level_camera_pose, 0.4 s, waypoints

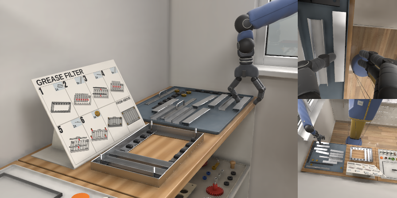R 465 456 1542, 8 100 -5, 87 -9 -49, 64, tips 0 -44 169, 15 42 172, -15 42 172. Base. Camera 488, 0 28 96, 100 1 0
R616614635508600495587491451064t500500500i500500500m500500500 B500500500

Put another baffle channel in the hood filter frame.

R612609638502600499587497451063t500501501i500500499m500499499
